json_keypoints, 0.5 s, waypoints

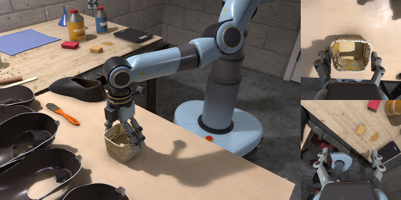R 629 -241 258, 0 0 -100, 0 -100 0, 104. L 505 505 46, -2 1 -100, 71 -70 -2, 104. Camera 490 1099 583, -9 -83 -55, -100 10 2
{"right": {"points": [628.7, -241.0, 377.7, 628.6, -179.0, 257.7, 628.5, -303.0, 257.8]}, "left": {"points": [507.2, 504.6, 165.7, 549.4, 461.6, 44.8, 461.3, 548.9, 46.7]}}

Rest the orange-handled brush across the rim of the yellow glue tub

{"right": {"points": [624.6, -241.3, 377.6, 628.5, -179.3, 257.6, 628.4, -303.3, 257.6]}, "left": {"points": [524.6, 485.1, 234.8, 562.2, 439.0, 113.5, 486.1, 536.9, 116.1]}}
